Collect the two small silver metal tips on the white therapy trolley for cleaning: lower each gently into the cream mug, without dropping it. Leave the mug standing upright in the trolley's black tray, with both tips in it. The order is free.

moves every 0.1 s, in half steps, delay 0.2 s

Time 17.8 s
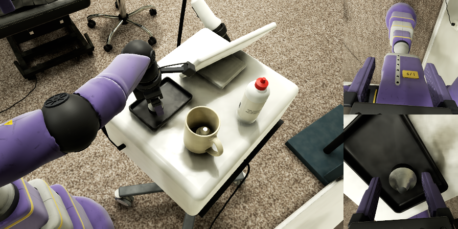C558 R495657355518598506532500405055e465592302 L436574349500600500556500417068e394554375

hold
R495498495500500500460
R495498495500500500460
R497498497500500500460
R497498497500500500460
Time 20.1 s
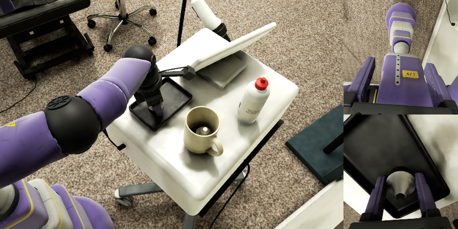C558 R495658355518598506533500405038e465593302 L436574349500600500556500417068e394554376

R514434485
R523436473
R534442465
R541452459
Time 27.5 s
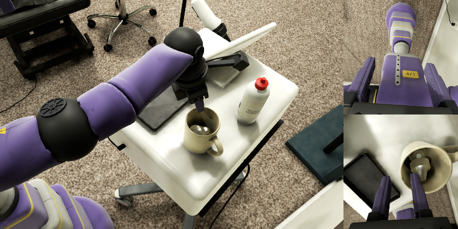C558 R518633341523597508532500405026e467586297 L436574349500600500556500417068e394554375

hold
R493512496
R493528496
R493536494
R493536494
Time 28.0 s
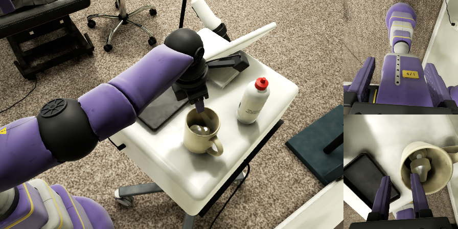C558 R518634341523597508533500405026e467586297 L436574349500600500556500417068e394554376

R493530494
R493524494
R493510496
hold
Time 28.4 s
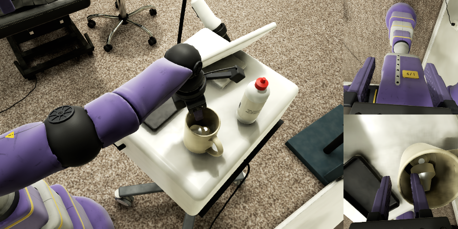C558 R518642341523597508533500405026e468590296 L436574349500600500556500417068e394554376

hold
R493498496500500500474
hold
hold
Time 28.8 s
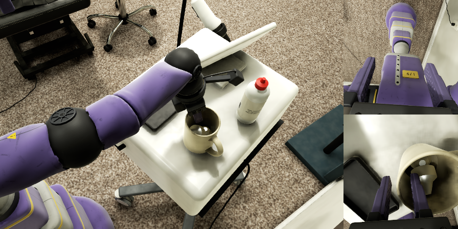C558 R519644341523597508533500405026e468591296 L436574349500600500556500417068e394554376

hold
hold
hold
hold
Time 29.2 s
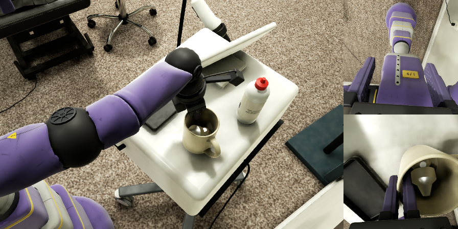C558 R519644340523597507533500405006e468591297 L436574349500600500556500417068e394554376

hold
hold
hold
R488498497
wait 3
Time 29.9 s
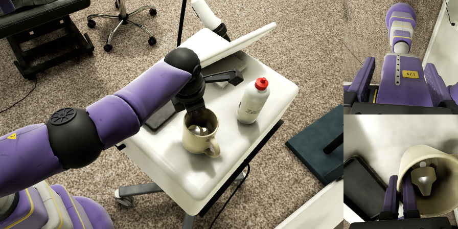C558 R518644341523597507533500406005e468591296 L436574349500600500556500417068e394554375

R490480499
R484460504
R473452516500504498500
R460454529500508498500
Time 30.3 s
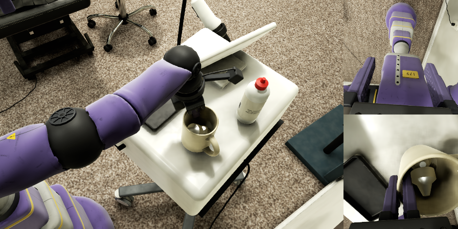C558 R518642341522597508532500405005e468590296 L436574349500600500556500417068e394554376

R450470541500510500500
R444486550500510500500
R441496553498510500500
R441498553498510500500
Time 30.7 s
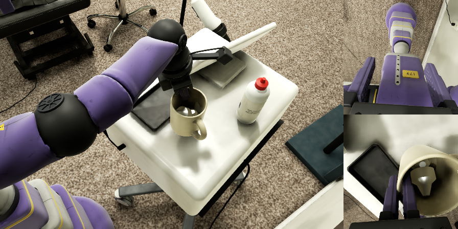C558 R510634349523597507526501404005e466585298 L436574349500600500556500417068e394554376

R442496549500510498500
R447496544500510498500
R459504531500506500500
R473514516500504500500
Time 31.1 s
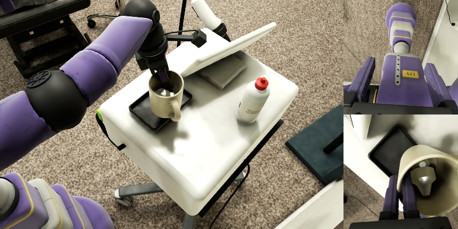C558 R498634361524597505519500402005e461585307 L436574349500600500556500417068e394554375

R485510502
hold
hold
R494494492498500500500
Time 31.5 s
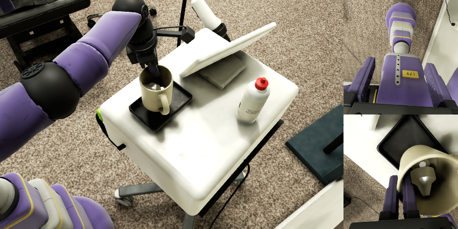C558 R494637366524597505516501401005e457587312 L436574349500600500556500417068e394554375

hold
hold
hold
hold
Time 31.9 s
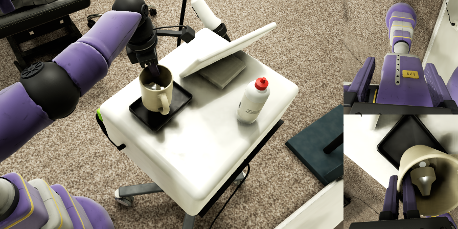C558 R494637366524597504516500401005e457587313 L436574349500600500556500417068e394554376

R497498489
R497498487
hold
hold
hold
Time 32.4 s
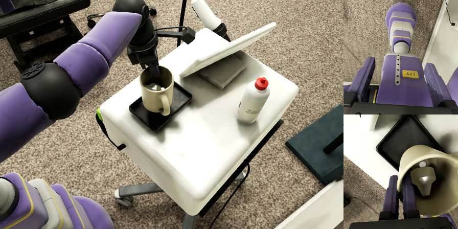C558 R495637365524597504516500401005e458587312 L436574349500600500556500417068e394554376

R494506492
R496516493
R498518493
R496514493
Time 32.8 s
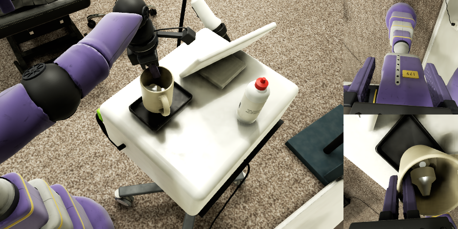C558 R495638365524597504516500401005e458587312 L436574349500600500556500417068e394554376

R494508492
R494506492500500500519
hold
hold
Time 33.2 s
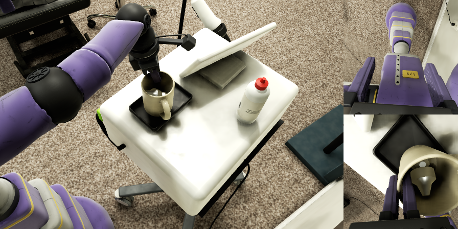C558 R495642365524597504516500401005e458590313 L436574349500600500556500417068e394554376

hold
hold
hold
hold
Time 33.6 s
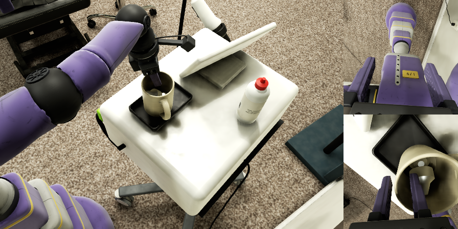C558 R495642365524597504516500401024e457590313 L436574349500600500556500417068e394554376

hold
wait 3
R495498495
hold
hold
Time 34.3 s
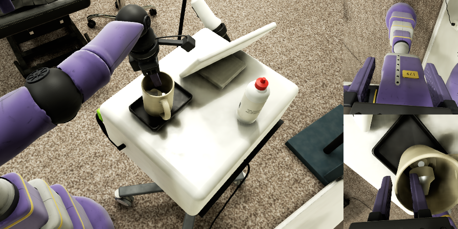C558 R495642365524597504516500401024e457590313 L436574349500600500556500417068e394554376

hold
R494476492
R494452492500500500540
R492432492500500500540
R486422490500500500540
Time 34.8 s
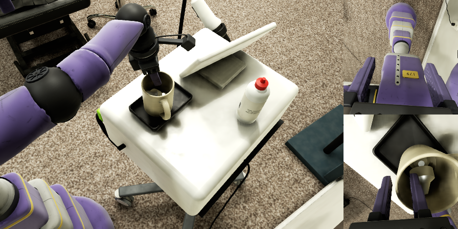C558 R495640365524597504516500401024e457589313 L436574349500600500556500417068e394554376

R472428480500500500537
R459442473
R460458471e508456467
R465474475
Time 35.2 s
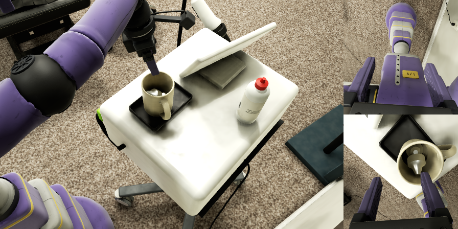C558 R492625364524597504516500401060e458580309 L436574349500600500556500417068e394554376

R477488486
hold
R497500497
hold
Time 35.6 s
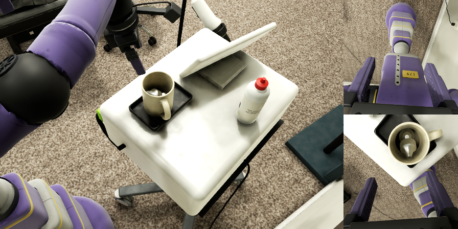C558 R486619359524597504516501401068e460572303 L436574349500600500556500417068e394554376

hold
hold
R497500497
R498500500
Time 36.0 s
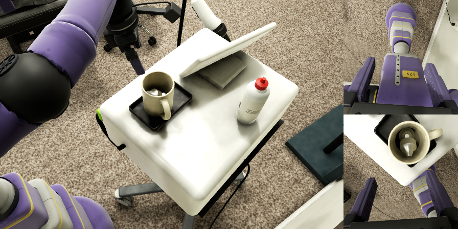C558 R486619360523597504516500401068e460572303 L436574349500600500556500417068e394554376

hold
hold
hold
hold
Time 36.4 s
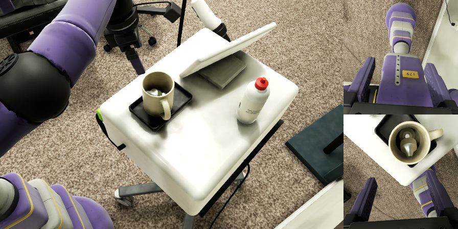C558 R486619360523597504516500401068e460572303 L436574349500600500556500417068e394554376

hold
hold
hold
hold
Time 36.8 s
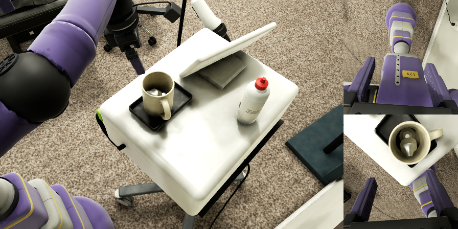C558 R486619360523597504516500401068e460572303 L436574349500600500556500417068e394554376

hold
hold
hold
hold
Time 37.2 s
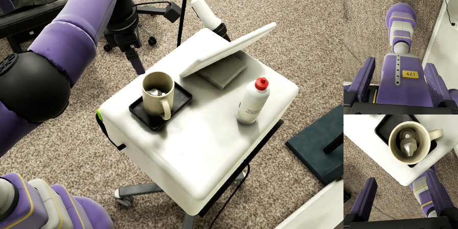C558 R486619360523597504516500401068e460572303 L436574349500600500556500417068e394554376

done
